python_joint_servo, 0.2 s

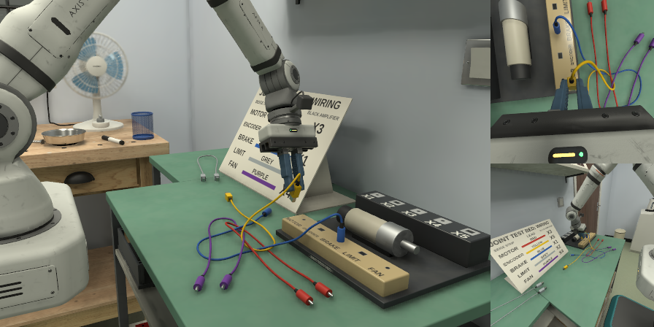R joints -8 36 104 -32 53 119, 571 -24 113, -8 -44 -89, -100 0 9, 13. Torso joints 543. Base. Camera 124 -710 372, 43 87 -26, 90 -44 1
arm.servo_j([-0.139, 0.631, 1.817, -0.561, 0.925, 2.082])
arm.gripper.move(0.013)
torso.move(0.543)
base.move(0.000, 0.000, 0.000)

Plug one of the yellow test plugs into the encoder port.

arm.servo_j([-0.149, 0.685, 1.844, -0.897, 0.948, 2.360])
arm.gripper.move(0.000)
base.move(0.000, 0.000, -0.001)
